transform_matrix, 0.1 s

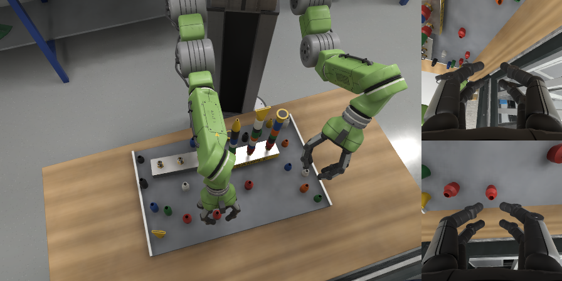R 694 -37 99, 23 7 -97, -31 95 0, 28, tips 18 -22 147, 18 22 146, -18 22 146, -18 -22 146. L 590 204 257, 47 -34 -82, 58 81 0, 28, tips 18 22 146, 18 -21 147, -18 -21 147, -18 21 147. Base. Camera 902 -55 992, -45 -3 -89, -8 100 1
right matrix: -0.924 -0.307 0.229 0.694 -0.297 0.952 0.074 -0.037 -0.241 0.000 -0.971 0.099; gripper: 0.028; thumb: 0.018 -0.022 0.147; index: 0.018 0.022 0.146; middle: -0.018 0.022 0.146; ring: -0.018 -0.022 0.146
left matrix: -0.664 0.583 0.468 0.590 0.476 0.812 -0.337 0.204 -0.577 -0.001 -0.817 0.257; gripper: 0.028; thumb: 0.018 0.022 0.146; index: 0.018 -0.021 0.147; middle: -0.018 -0.021 0.147; ring: -0.018 0.021 0.147
base: 0.000 0.000 0.000

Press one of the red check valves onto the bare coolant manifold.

right matrix: -0.918 -0.298 0.262 0.695 -0.287 0.955 0.082 -0.039 -0.275 0.001 -0.962 0.091; thumb: 0.018 -0.022 0.146
left matrix: -0.571 0.703 0.423 0.588 0.564 0.711 -0.421 0.165 -0.596 -0.002 -0.803 0.220; index: 0.018 -0.022 0.147; middle: -0.018 -0.022 0.147; ring: -0.018 0.022 0.147
